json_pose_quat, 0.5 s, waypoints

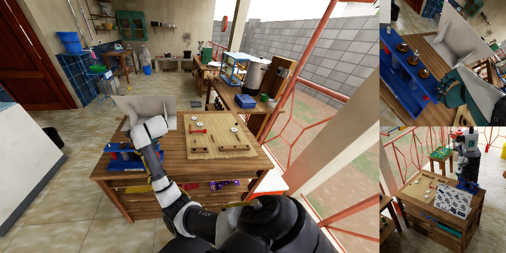R 548 -234 946, 2 -1 -100, 94 -34 2, 8, tips 15 34 124, 24 58 125, 6 56 125, -10 43 56, -22 42 51. Base. Head -40 36. Camera 85 -59 1432, 59 -52 -62, -64 -76 3
{"arm": {"position": [0.548, -0.234, 0.946], "rotation": [0.009, 0.818, 0.575, 0.007], "gripper": 0.008, "thumb": [0.015, 0.034, 0.124], "index": [0.024, 0.058, 0.125], "middle": [0.006, 0.056, 0.125], "ring": [-0.010, 0.043, 0.056], "little": [-0.022, 0.042, 0.051]}, "base": [0.000, 0.000, 0.000], "head": [-0.700, 0.620]}

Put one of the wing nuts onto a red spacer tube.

{"arm": {"position": [0.549, -0.234, 0.945], "rotation": [0.013, 0.910, 0.415, 0.007], "gripper": 0.013, "thumb": [0.015, 0.031, 0.124], "index": [0.023, 0.062, 0.125], "middle": [0.006, 0.060, 0.125], "little": [-0.021, 0.041, 0.052]}}
